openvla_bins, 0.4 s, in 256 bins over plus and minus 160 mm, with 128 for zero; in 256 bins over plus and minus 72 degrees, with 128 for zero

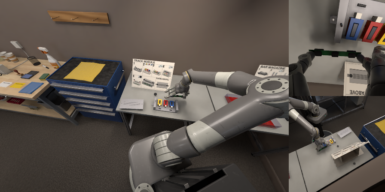R 309 -11 900, 2 43 90, -100 -4 4, 121, tips 0 -75 176, 30 108 170, 0 69 178, -30 103 172. Base. Camera 788, 0 -63 -78

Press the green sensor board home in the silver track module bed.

70 160 81 129 133 134 177 128 128 128 128 128 128 128 128 128 128 128 128 128 128 128
